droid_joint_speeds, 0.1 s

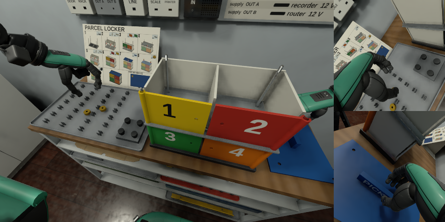R joints 69 43 -48 51 98 -98 -96, 557 -328 55, -1 0 -100, -16 99 0, 31, tips 15 24 124, 21 70 126, 4 70 125, -12 71 122, -28 72 109. L joints 111 103 -92 121 100 -64 -11, 416 372 203, 0 0 -100, -87 49 0, 44, tips 15 -17 124, 24 -76 125, 6 -76 125, -10 -40 66, -22 -39 60. Torso joints 228. Base. Head 15 40. Camera 143 23 477, 64 20 -74, 26 -96 -4

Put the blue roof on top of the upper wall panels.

[-0.02, -0.03, -0.01, -0.05, -0.02, 0.03, -0.05, 0.68, 0.000, 0.000, 0.000, 0.000, 0.000, 0.000, 0.000, 0.000, 0.000, 0.000, 0.000, 0.000, 0.000, 0.000, 0.000, 0.00, 0.00, 0.00, 0.00, 0.00, 0.00, 0.00, 0.54, 0.000, 0.000, 0.000, 0.000, 0.000, 0.000, 0.000, 0.000, 0.000, 0.000, 0.000, 0.000, 0.000, 0.000, 0.000, 0.000, 0.000, 0.000, 0.00, 0.00, 0.00]
